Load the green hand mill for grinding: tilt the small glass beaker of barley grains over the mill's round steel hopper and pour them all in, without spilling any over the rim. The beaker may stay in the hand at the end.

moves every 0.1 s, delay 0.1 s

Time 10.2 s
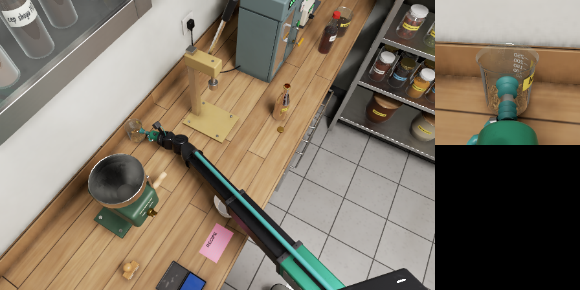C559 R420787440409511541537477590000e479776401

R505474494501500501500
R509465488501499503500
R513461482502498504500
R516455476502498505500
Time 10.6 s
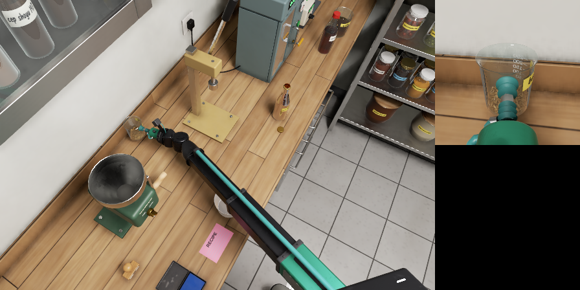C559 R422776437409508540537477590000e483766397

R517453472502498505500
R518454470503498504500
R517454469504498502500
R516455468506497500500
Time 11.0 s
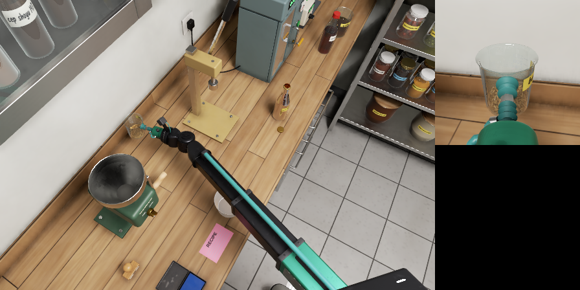C559 R430757426407501537536475590000e491751386

R514454468508497498500
R513453468509498497500
R512455469509498497500
R510454469510498497500
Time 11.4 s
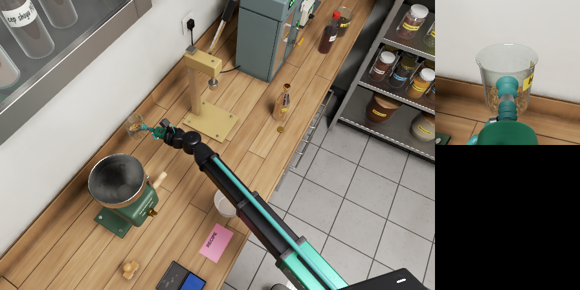C559 R435738412406500534532465588000e497735375

R509452468511498496500
R508451467512499496500
R507452467513499496500
R505453467513499496500
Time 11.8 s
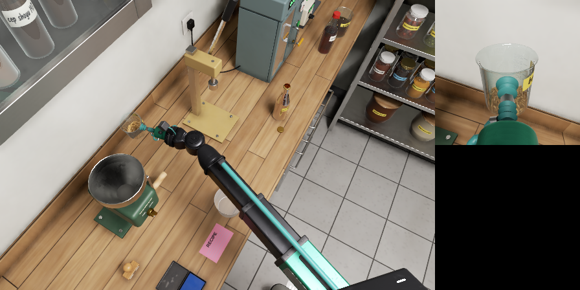C559 R439718399405500532528449582000e501718363

R505453467514499496500
R505454466515499496500
R505455464516499495500
R506460464515499495500
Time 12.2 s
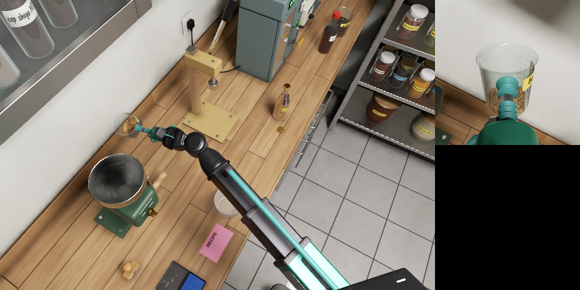C559 R441699385405500531523432570000e504702350

R507466465515500495500
R508474469513500496500
R508482475511500497500
R505489483507500498500
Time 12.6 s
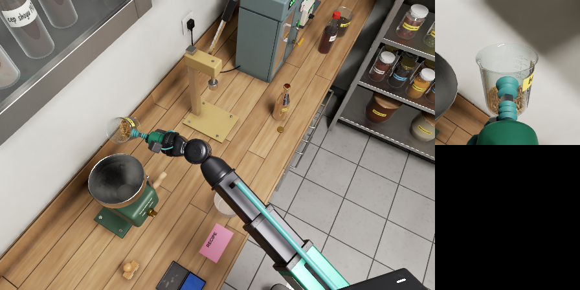C559 R444687372405500531518418555000e507693339

R503494490505500499500
hold
R501499499
hold
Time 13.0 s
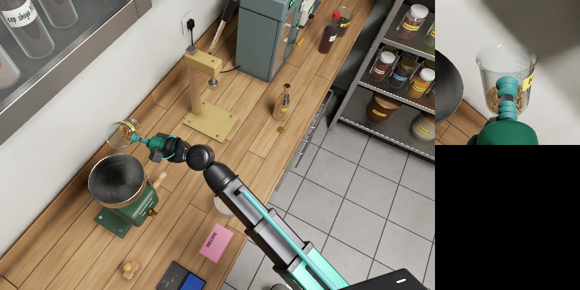C559 R445684368405500531516415550000e508692336

hold
hold
R500501498502500499500
R499502497504500498500
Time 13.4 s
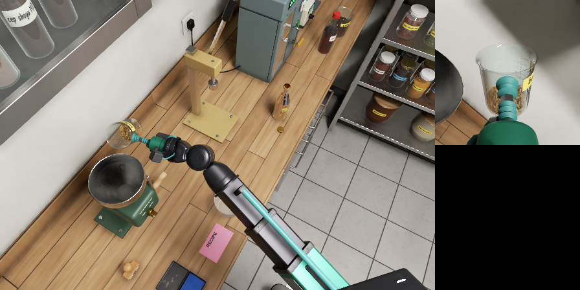C559 R445684368405500531516415550000e508692336

R498504494508500497500
R497505492513500496500
R497507490516500495500
R497508490518500494500
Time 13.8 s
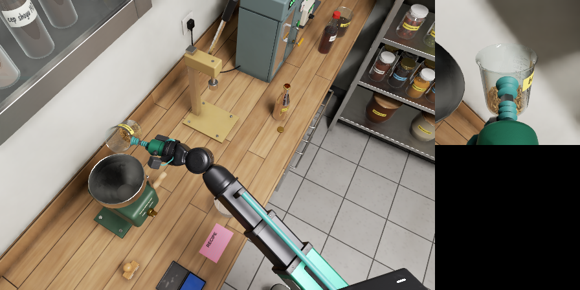C559 R444686365405500531512408537000e507693333

R497510490519500494500
R497510491519500494500
R498509492519500494500
R498508493519500493500
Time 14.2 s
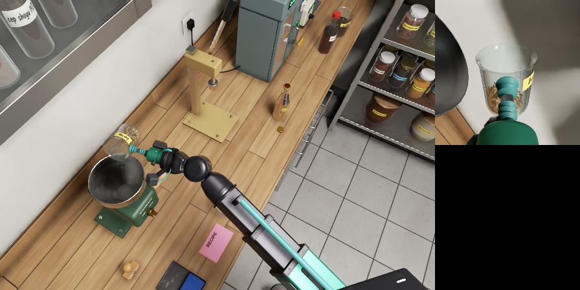C559 R443690361405500531504401511000e507697330

R498508493519500494500
R498508493518500494500
R498506493516500495500
R498503494514500495500
